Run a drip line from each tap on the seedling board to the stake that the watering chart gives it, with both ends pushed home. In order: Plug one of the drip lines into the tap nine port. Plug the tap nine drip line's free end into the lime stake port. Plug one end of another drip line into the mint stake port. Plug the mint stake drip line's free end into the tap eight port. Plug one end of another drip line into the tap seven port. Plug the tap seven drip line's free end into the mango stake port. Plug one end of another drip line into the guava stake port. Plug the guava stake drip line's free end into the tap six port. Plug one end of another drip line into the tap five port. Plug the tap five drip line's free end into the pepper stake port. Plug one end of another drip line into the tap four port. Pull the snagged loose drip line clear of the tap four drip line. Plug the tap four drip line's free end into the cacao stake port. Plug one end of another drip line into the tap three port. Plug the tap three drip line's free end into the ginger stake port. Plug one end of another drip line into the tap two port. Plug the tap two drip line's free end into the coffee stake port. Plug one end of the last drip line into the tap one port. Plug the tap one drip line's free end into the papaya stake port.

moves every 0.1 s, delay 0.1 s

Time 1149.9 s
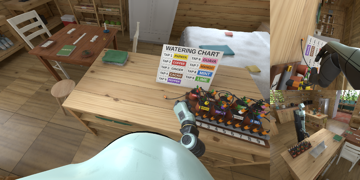C553 R576645328571547552447488584012t522534629i524579631m508553589r487549579e491667238

R485497516498505516500
R486498516498506516500
R487498515499507516500
R487499514499508516500
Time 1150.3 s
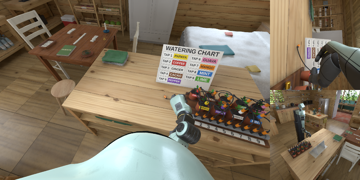C553 R569645335562565544459479589012t522534629i524579631m508553589r487549579e498667241

R487500514499508515500
R487500514500509514500
R488500514500509514500
R488500514501510514500
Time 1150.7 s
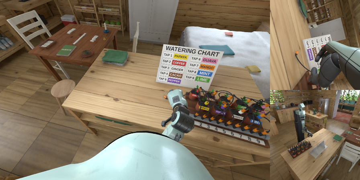C553 R563645341552578535477473594012t522534629i524579631m508553589r487549579e503667246

R489500514501510514500
R490501513500510513500
R491502513500511513500
R493505512501512513500
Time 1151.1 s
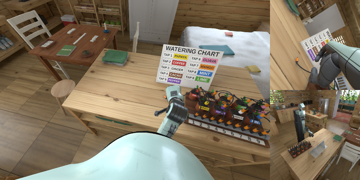C553 R558646346539588528499470595012t522534629i524579631m508553589r487549579e506667251

R495506511500512512500
R497508510499512511500
R498508510500513511500
R499509510500513511500
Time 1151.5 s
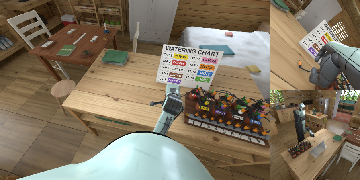C553 R556650351527594521523472593012t522534629i524579631m508553589r487549579e508666256

R499509509499513510500
R500510509499514510500
R499510509500515509500
R499510509500515508500
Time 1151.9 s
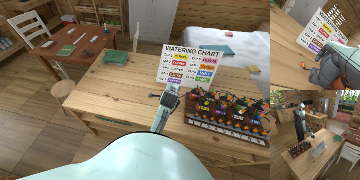C553 R555654355515597516546478586012t522534629i524579631m508553589r487549579e509665261

R499511509500514508500
R499511509500515508500
R500511508500516507500
R501510507500516506500
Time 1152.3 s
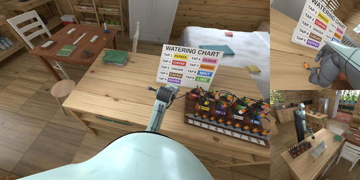C553 R555659358506599514567486572012t522534629i524579631m508553589r487549579e509665265

R502511506500515506500
R502512506500516505500
R502512506500516504500
R502511506500516504500
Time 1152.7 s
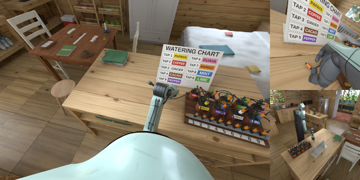C553 R555665361501599513584492553012t522534629i524579631m508553589r487549579e509664269

R502511506500516503500
R503510505500515502500
R502509504500512502500
R501506503500509501500
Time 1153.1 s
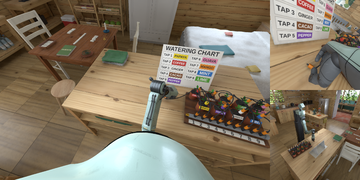C553 R557669363499599513595496532012t522534629i524579631m508553589r487549579e509662273

R501504502500506500500
R500502501500503500500
hold
hold
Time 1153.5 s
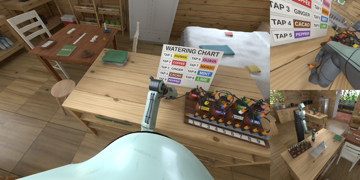C553 R557671364500599513597497525012t522534629i524579631m508553589r487549579e509662275

hold
R501502500
R502504500
R502506500499499501500
R502507500
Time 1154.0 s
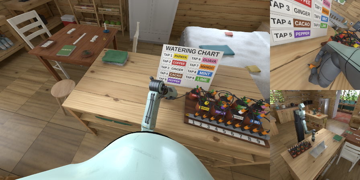C553 R557672364499599513597497525012t522534629i524579631m508553589r487549579e509662274

R502508499
R502508499
R501506499
R500504499
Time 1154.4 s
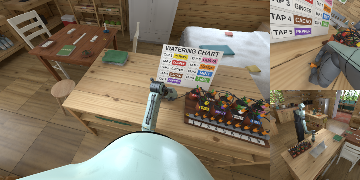C553 R558676364499599512597498526012t522534629i524579631m508553589r487549579e509662273

R500502500
hold
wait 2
R499500500
R498501499
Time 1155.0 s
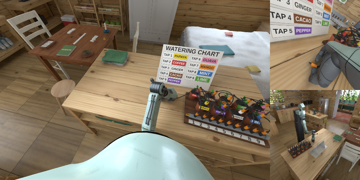C553 R558676364499599512597498526012t522534629i524579631m508553589r487549579e508663273

hold
R500501500
R500501500
R500502500
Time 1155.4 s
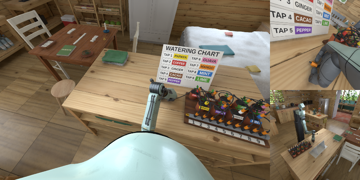C553 R557677363499599512597498526012t522534629i524579631m508553589r487549579e508663272

hold
R500502500
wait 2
Rt500502501i500496500
Rt500504501i500495500
R500501500i500495500
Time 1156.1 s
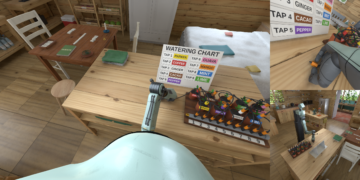C553 R557677363499599512597498526011t522535628i524578631m508553589r487549579e508663272

Rt500503500i500495500
Rt500502500i501495500
Rt500502500i501495500
Rt500497500i500499499
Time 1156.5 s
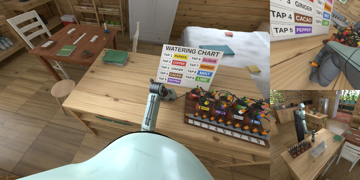C553 R557677363499599512597498526004t522539629i524571631m508553589r487549579e508663272

Rt500501499i500497498
Rt501504498i501495497m500500497r500500497
Rt501506498i501493497m500500496
Ri501494498r500500496
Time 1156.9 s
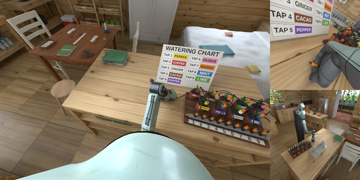C553 R557677363499599512597498526003t522539628i524569630m508553588r487549579e508663272

Rm500500496r500500497
Rm500500496r500500497
R500500500t501509497i502491496m500500496r500500497
R500498500t501511496i502489495m500500496r500501497
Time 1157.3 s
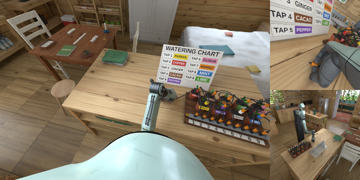C553 R557677363499599512597498526002t522539628i524568630m508553583r487549574e508663272

R500496500t501512495m500500496r500501497
R500495500i502489494r500501497
R500493500m500501497r500501497
R500492500t501511495
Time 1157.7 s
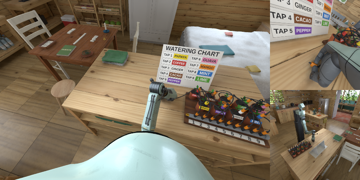C553 R557676363499599512597498526000t522541628i525567630m508553578r487550570e508663273

R500492500
R501491500r500501499
R501493501
hold
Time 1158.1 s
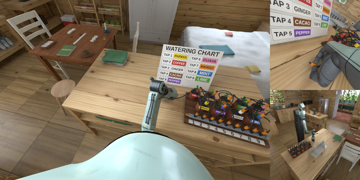C553 R557672363499599512597498526000t523541628i525567630m508554576r486551568e509662274

R500499500
hold
hold
R500498500500497499500
R500494500500495499500
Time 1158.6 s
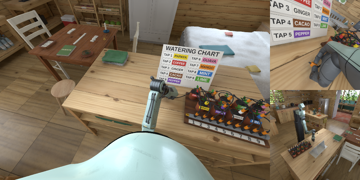C553 R558671363499599512596498526000t523541628i525567630m508554576r486551567e509662275

R500491499500493499500
R501488499501490498500
R502485499501488497500
R502483499501486497500
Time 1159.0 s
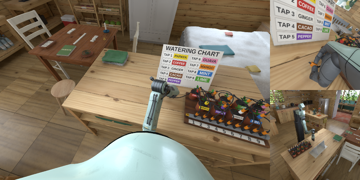C553 R558667363500599513592495539000t523541628i525567630m508554576r486551567e509662274

R503482499501485496500
R503483499501485495500
R504483498501485494500
R505483497501486493500
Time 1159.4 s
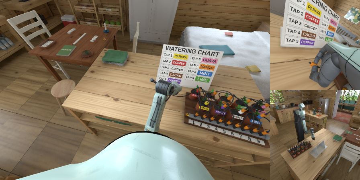C553 R559659363504599514580488559000t523541628i525567630m508554576r486551567e511662273

R506482497501487493500
R507483496501487493500
R508484496501487492500
R507484496500487491500
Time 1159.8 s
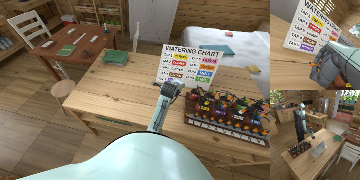C553 R563651362512598517564479574000t523541628i525567630m508554576r486551567e513662271

R507485495500487491500
R507484494501488490500
R507485494501489490500
R507485495500489490500
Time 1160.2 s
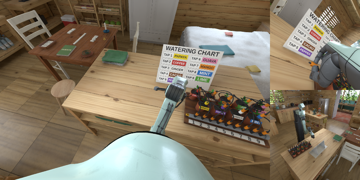C553 R566643360523595521545470584000t523541628i525567630m508554576r486551567e515663270

R508485496500489489500
R508485495501489489500
R507485495501489489500
R507485496501490488500
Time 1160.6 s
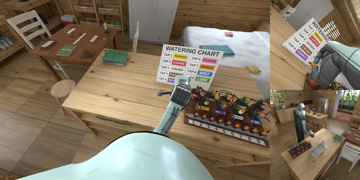C553 R570637358535590526524464590000t523541628i525567630m508554576r486551567e517663269

R508486496500491488500
R509488495500491487500
R511488494500491487500
R512489494499491487500
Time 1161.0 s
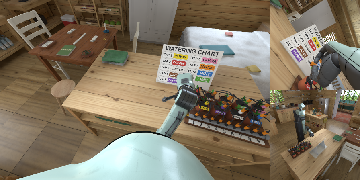C553 R574630356547582533503461592000t523541628i525567630m508554576r486551567e518663267

R514489493499492487500
R514490492500493487500
R514491492500493486500
R515491492499493486500
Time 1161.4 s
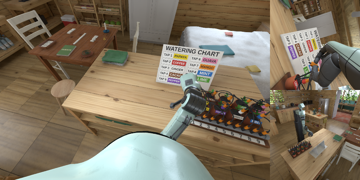C553 R580625353559571538484463592000t523541628i525567630m508554576r486551567e521663265

R515491492499494486500
R516491491499494486500
R516493491499494485500
R516493491499495485500
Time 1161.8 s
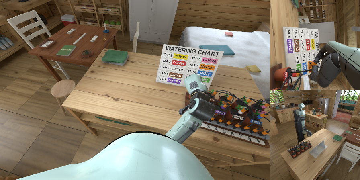C553 R587620350569558544467470590000t523541628i525567630m508554576r486551567e523663263

R516495491499495486500
R518497490499495485500
R520499490498495485500
R522501489498496485500
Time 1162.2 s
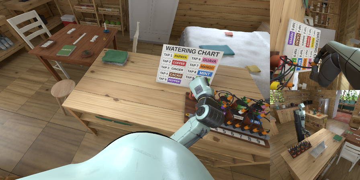C553 R595618346577542549455481587000t523541628i525567630m508554576r486551567e524663260

R524506488498496485500
R524510488498496485500
R523516489499497487500
R520521491499498489500
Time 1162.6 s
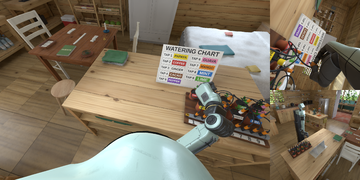C553 R605620341581525553446495584000t523541628i525567630m508554576r486551567e524664256

R513523494499499493500
R507522497500499497500
R503517498500500498500
R501512499499500499500
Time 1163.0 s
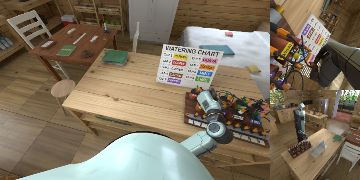C553 R611629338582518555444500583000t523541628i525567630m508554576r486551567e520665252

R500507500
hold
hold
hold
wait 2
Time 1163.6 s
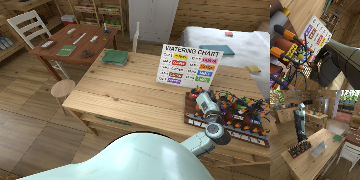C553 R611632338582518555444501583000t523541628i525567630m508554576r486551567e518665251

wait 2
R500501500
R499503500501500500500
R499506500501500499500
R499506499
R499506499
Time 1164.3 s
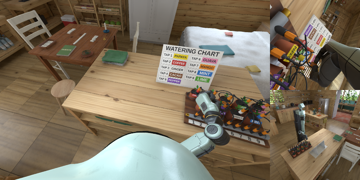C553 R611633338582517555444501583000t522541628i525567630m508554576r486551567e517666251

R499506499
R499506500501501499500
R499506500
hold
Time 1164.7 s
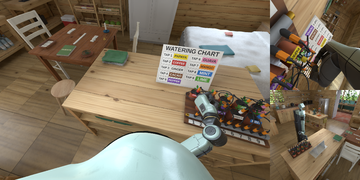C553 R610636338582516555445501583000t522541628i525567630m508554576r486551567e515666250

hold
hold
hold
R500501499
hold
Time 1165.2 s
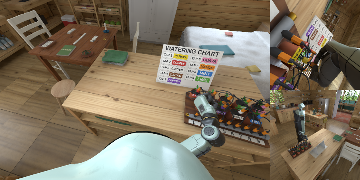C553 R610637338582516554445501583000t522541628i525567630m508554576r486551567e514666249

R501502500
R501502500
hold
R500501500
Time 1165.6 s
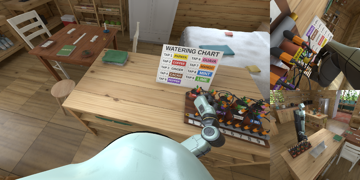C553 R610638338582516554445501583000t522541628i525567630m508554576r486551567e514666249

R500502500
R500502501
R500502500
R501502500
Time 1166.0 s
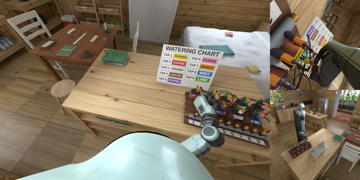C553 R610638338582516554445501583000t522541628i525567630m508554576r486551567e514666249

R501502500
R500500500
hold
hold
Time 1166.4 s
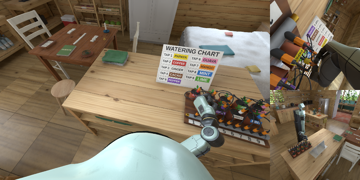C553 R610638338582516554445501583000t522541628i525567630m508554576r486551567e513666249

hold
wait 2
Rt502512495i502488494m500500499
R501501500
R501503500i501487493
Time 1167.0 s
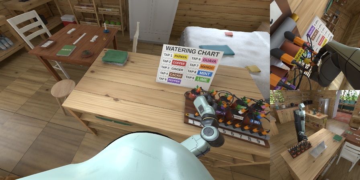C553 R610638338582516554445501583000t523541628i527567631m508554576r486551567e513666249

R501504500t501513494
R501504499
hold
R501503501
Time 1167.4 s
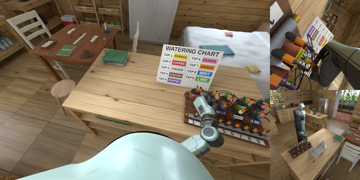C553 R610639338582516554445501583000t522541629i524567631m508554575r486551567e513666249

R501504501
hold
hold
hold
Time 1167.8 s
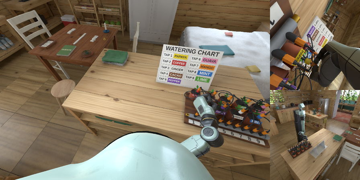C553 R610639338582516554445501583000t522541629i524567631m508554575r486551567e513666249

R501504500
hold
hold
Ri503486492
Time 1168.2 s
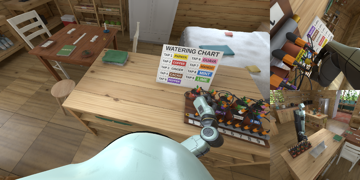C553 R610639338582516554445501583000t521542629i524567631m508554575r486551567e513666249

Rt503519490i504481488
Rt503520489i504480487
hold
hold
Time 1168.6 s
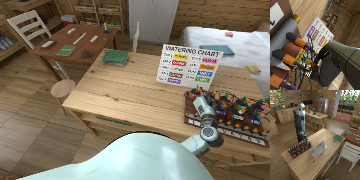C553 R610639338582516554445501583000t521542629i525567631m508554575r486551567e513666249

R501504500
hold
R501505500t504520489
hold
R501506500
R502506501
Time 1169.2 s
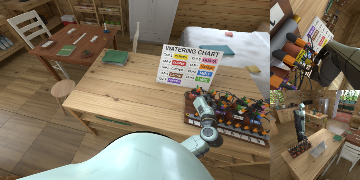C553 R610639338582515554445501583000t521542629i525567631m508554575r486551567e513666249

R502507500
R502507500
R502507500
R502507500
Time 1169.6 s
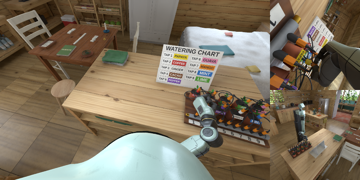C553 R610640338582515554445501583000t520542629i525567631m508554575r486551567e513667249

hold
R502508500
hold
R502507500
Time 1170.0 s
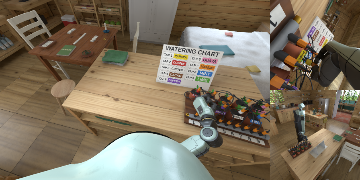C553 R610641338582515554445501583000t520542629i525567631m508554575r486551567e513667248

hold
R502507500
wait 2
R502506500t504519490i504480488m500500501
R502504500t503511494i502489493m500499504r500499503
R502503500t503500498i500503497m500500508r500499506
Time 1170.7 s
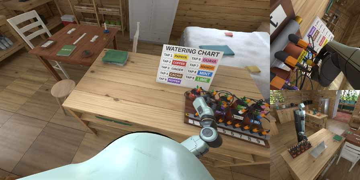C553 R610641338582515554445500583000t520542629i525567631m508554576r486551567e513667248

R502502501t502493500i499510499m499499512r500496509
R501502501t502491501i499511500m500497507r500497508
R500500501t501491502i499510501m500499505r500499506
R499499500t500497501i499506501m500501503
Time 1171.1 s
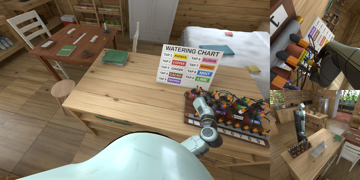C553 R610641338582516554445501583008t522537628i524576630m508552587r487548577e512667248

hold
R499499499t500501500
R498498499
R496497498i500499500
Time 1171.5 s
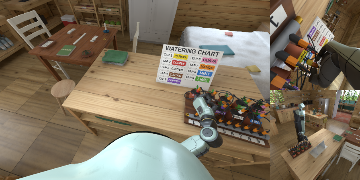C553 R610641338582516554445501583014t522534629i523581631m508553590r487548579e512667248

R494495496i500497500
R492493494
R492491494
R492490494
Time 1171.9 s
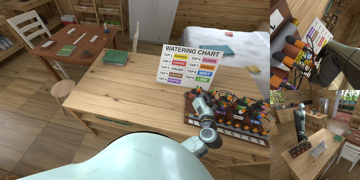C553 R607639336582516554445501583013t522534629i523579631m508553590r487548579e510667247

R491489494
R492490494
R493492495
R495494497
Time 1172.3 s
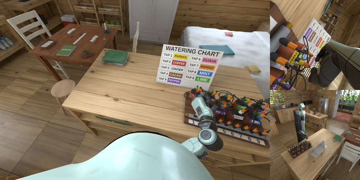C553 R604634333582516554445501583012t522534629i523579631m508553590r487548579e509667247

R497496498
hold
hold
hold
